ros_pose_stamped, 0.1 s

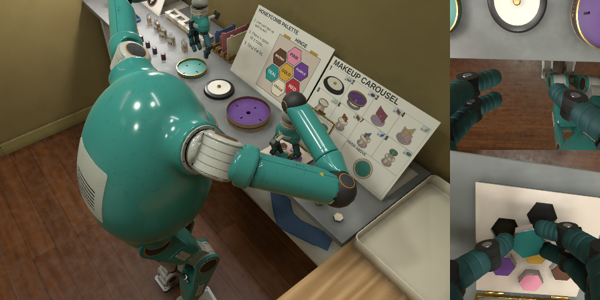R 387 -148 850, -1 3 -100, -20 98 3, 19, tips 0 -18 144, 12 16 145, -12 20 146. L 356 299 1042, -1 1 -100, -1 -100 -1, 42, tips 0 30 145, 12 -29 146, -12 -29 146. Base. Camera -299 -773 1850, 39 56 -73, 81 -58 -1
right_pose: {position: {x: 0.3867, y: -0.1481, z: 0.8502}, orientation: {x: 0.099, y: -0.995, z: -0.015, w: 0.003}}
right_gripper: {position: 0.0191}
right_thumb: {thumb_x: 0.0000, thumb_y: -0.0183, thumb_z: 0.1444}
right_index: {index_x: 0.0115, index_y: 0.0162, index_z: 0.1455}
right_middle: {middle_x: -0.0115, middle_y: 0.0197, middle_z: 0.1463}
left_pose: {position: {x: 0.3563, y: 0.2995, z: 1.0418}, orientation: {x: -1.000, y: 0.005, z: 0.005, w: 0.003}}
left_gripper: {position: 0.0421}
left_thumb: {thumb_x: 0.0000, thumb_y: 0.0303, thumb_z: 0.1453}
left_index: {index_x: 0.0115, index_y: -0.0290, index_z: 0.1462}
left_middle: {middle_x: -0.0115, middle_y: -0.0287, middle_z: 0.1464}
base: {forward: 0.0000, left: 0.0000, turn_left: 0.000}

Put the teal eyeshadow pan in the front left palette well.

right_pose: {position: {x: 0.3951, y: -0.1129, z: 0.8502}, orientation: {x: -0.028, y: -0.999, z: -0.016, w: 0.001}}
right_gripper: {position: 0.0044}
right_thumb: {thumb_x: 0.0000, thumb_y: -0.0034, thumb_z: 0.1384}
right_index: {index_x: 0.0115, index_y: 0.0063, index_z: 0.1416}
right_middle: {middle_x: -0.0115, middle_y: 0.0048, middle_z: 0.1413}
left_pose: {position: {x: 0.3565, y: 0.3002, z: 1.0415}, orientation: {x: -1.000, y: 0.004, z: 0.006, w: 0.005}}
left_gripper: {position: 0.0426}
left_thumb: {thumb_x: 0.0000, thumb_y: 0.0302, thumb_z: 0.1452}
left_index: {index_x: 0.0115, index_y: -0.0291, index_z: 0.1461}
left_middle: {middle_x: -0.0115, middle_y: -0.0288, middle_z: 0.1463}
base: {forward: 0.0000, left: 0.0001, turn_left: 0.000}
